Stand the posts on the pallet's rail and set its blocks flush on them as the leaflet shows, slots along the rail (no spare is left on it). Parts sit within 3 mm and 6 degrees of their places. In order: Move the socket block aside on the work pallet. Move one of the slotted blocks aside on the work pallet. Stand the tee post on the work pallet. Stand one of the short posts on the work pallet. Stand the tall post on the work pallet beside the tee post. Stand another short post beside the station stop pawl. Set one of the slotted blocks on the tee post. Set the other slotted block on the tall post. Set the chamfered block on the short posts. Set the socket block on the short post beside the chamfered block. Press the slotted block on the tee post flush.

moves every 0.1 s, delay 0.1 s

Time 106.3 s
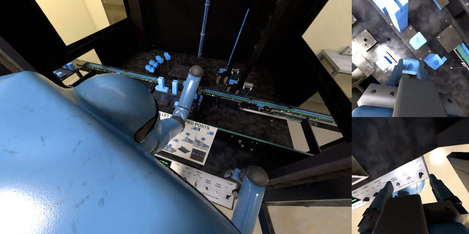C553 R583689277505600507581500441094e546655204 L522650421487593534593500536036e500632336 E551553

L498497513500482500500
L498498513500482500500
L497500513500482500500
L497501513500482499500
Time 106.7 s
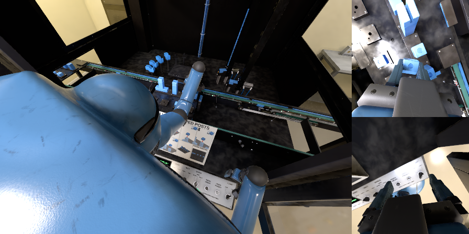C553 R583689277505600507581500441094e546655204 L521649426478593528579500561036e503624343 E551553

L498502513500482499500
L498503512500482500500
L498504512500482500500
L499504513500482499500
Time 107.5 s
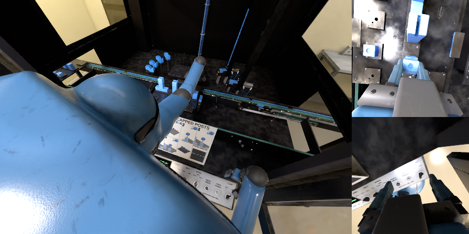C553 R583689277505600507581500441094e546655204 L519653438468594512537500593036e507601357 E551553

hold
hold
hold
L500504499500501500500
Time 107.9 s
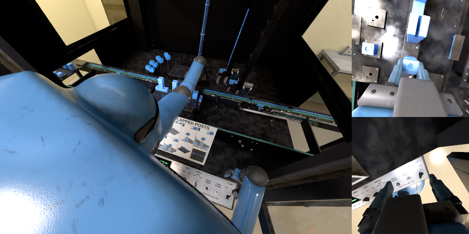C553 R583689277505600507581500441094e546655204 L519653438468594512534500594037e507600358 E551553

L499508499
L499507500
L499504500501500500527
hold
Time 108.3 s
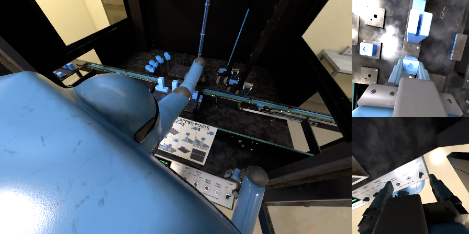C553 R583689277505600507581500441094e546655204 L519655438468594512535500594037e507602357 E551553

hold
hold
hold
hold
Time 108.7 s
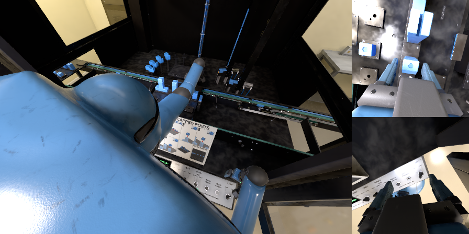C553 R583689277505600507581500441094e546655204 L519656438468594513535499594064e507602357 E551553

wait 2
L501490499
L502480498500501500500
L501476495500506500500
L498478491500512501500
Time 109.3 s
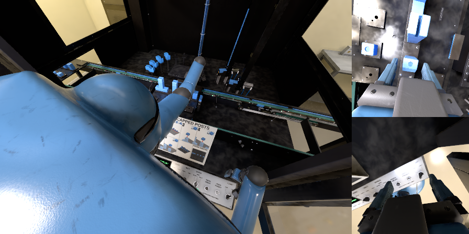C553 R583689277505600507581500441094e546655204 L519650437468594513537499593064e507604356 E551553

L495485488500515501500
L494493487500516501500
L493499487500517501500
L492501488500517501500
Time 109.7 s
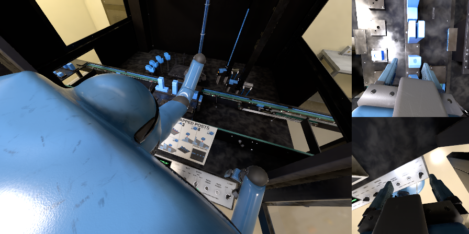C553 R583689277505600507581500441094e546655204 L517645432471593521557499582064e504616349 E551553

L492502487500517501500
L493503487501517501500
L493505488501517501500
L492505488500517501500
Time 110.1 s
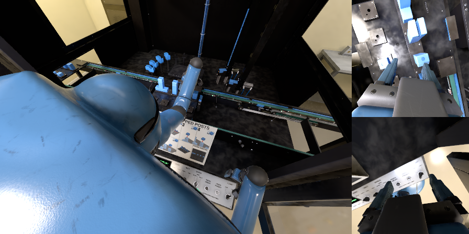C553 R583689277505600507581500441094e546655204 L514646427477593529577499564064e500626342 E551553

L492506488500517501500
L493507488501517501500
L493507487501517500500
L493507487500517500500
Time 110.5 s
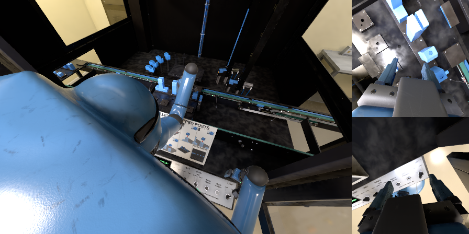C553 R583689277505600507581500441094e546655204 L511648422483592535589500545064e496633337 E551553

L493507488501518501500
L493507488501518501500
L492507487501517500500
L493508487501517500500
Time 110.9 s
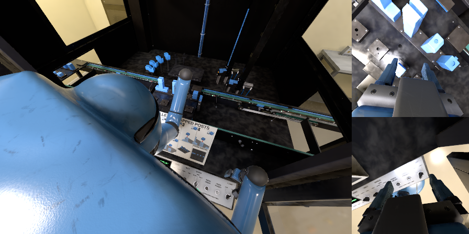C553 R583689277505600507581500441094e546655204 L508651417493592539598500519064e491639329 E551553

L493508487501517500500
L493507487501517500500
L494507487500517500500
L494508487500517500500
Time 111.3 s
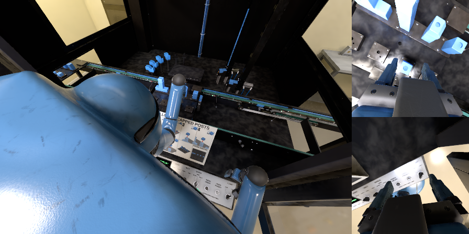C553 R583689277505600507581500441094e546655204 L504655410505591541599500489064e485645321 E551553

L493508487501517500500
L493507488501515500500
L496504493501509500500
hold
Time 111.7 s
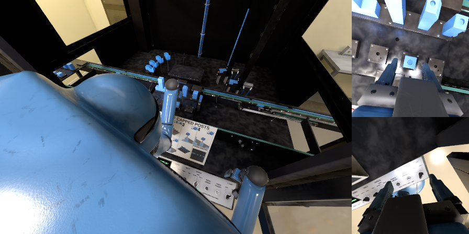C553 R583689277505600507581500441094e546655204 L502658405514591540594500466064e481648315 E551553

hold
hold
L502508502499500500500
L503516504
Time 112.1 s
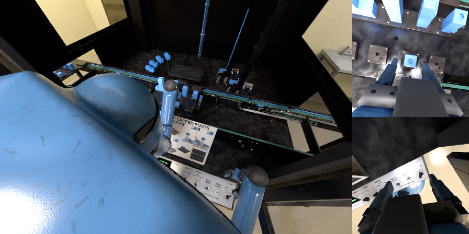C553 R583689277505600507581500441094e546655204 L502658405515590540594500465064e481648315 E551553

L503520505
L503520505
L503517504
L502512503
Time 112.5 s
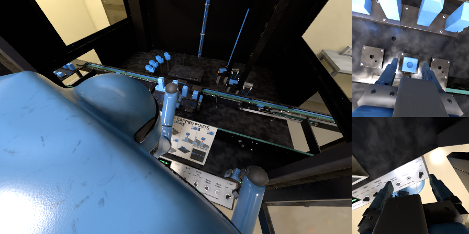C553 R583689277505600507581500441094e546655204 L503666407515591539594500465064e481649314 E551553

L500506502
L500502500
hold
L500499500500500500460
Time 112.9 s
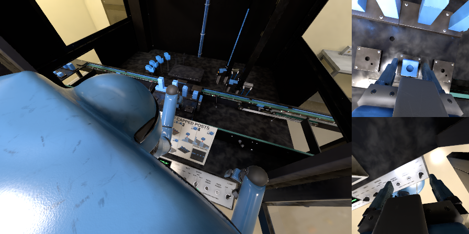C553 R583689277505600507581500441094e546655204 L504670408515591539594500465064e481649313 E551553

L500499500500500500460
L500500500500500500460
hold
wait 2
L500499500500500500460
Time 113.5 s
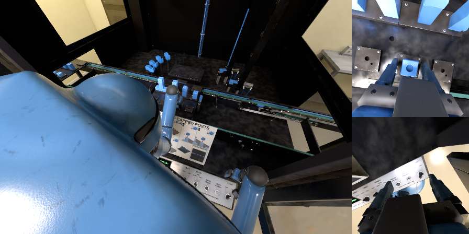C553 R583689277505600507581500441094e546655204 L504670408515591539594500465057e481649313 E551553

L500499500500500500460
L500499500500500500490
L500500500500500500490
L500499500500500500490
L500495499
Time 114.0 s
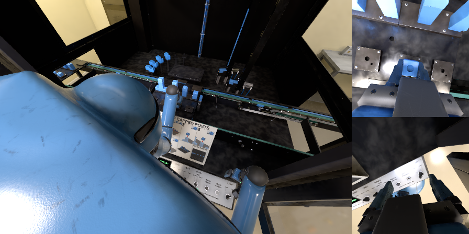C553 R583689277505600507581500441094e546655204 L504670408515591539594500465037e481649314 E551553

L500491500
L500487500
L500486500
L500491500
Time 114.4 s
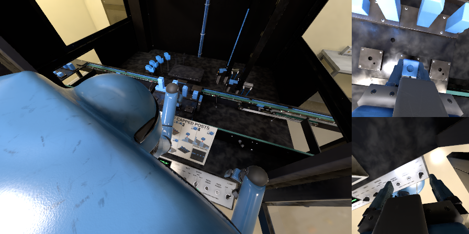C553 R583689277505600507581500441094e546655204 L504665408515591539594500465037e481648315 E551553

hold
hold
hold
L505492503
L512485508
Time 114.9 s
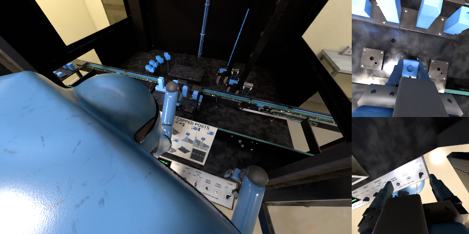C553 R583689277505600507581500441094e546655204 L504664408515591539594500465037e482647317 E551553

L524482515
L533482522
L539482525
L541482526
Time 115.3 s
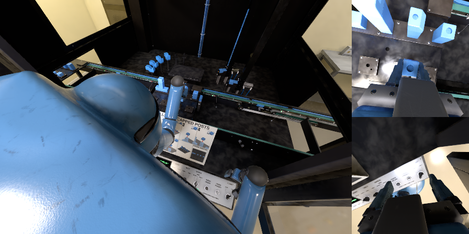C553 R583689277505600507581500441094e546655204 L513657415514591539594500465037e487643325 E551553

L541483526
L539484525
L534489522
L528496518
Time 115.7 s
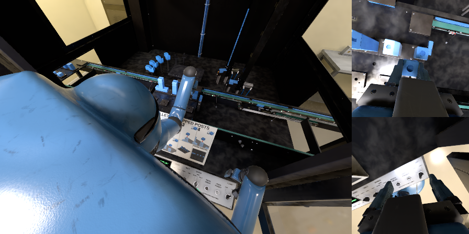C553 R583689277505600507581500441094e546655204 L533650427514591539594500465037e499630339 E551553

L519504511
L510509506
L503507503
L500502501
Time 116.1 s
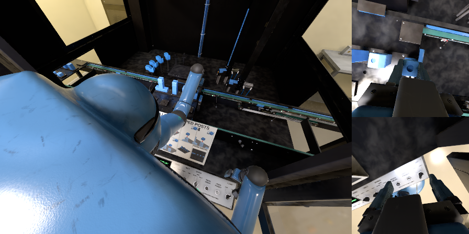C553 R583689277505600507581500441094e546655204 L540652431514591539594500465037e501627341 E551553

hold
hold
L500504499
L501508498
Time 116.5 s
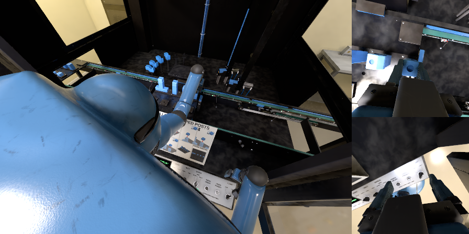C553 R583689277505600507581500441094e546655204 L541652432515591539594500465037e501627340 E551553

L501508498
L500505499501501500527
hold
hold
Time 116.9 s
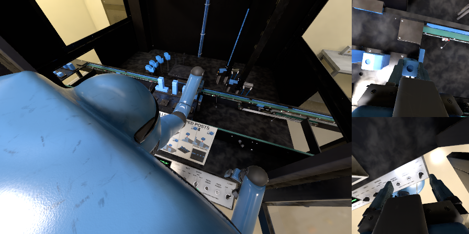C553 R583689277505600507581500441094e546655204 L541655431515591540593500464037e501629339 E551553

L500500500
hold
hold
hold
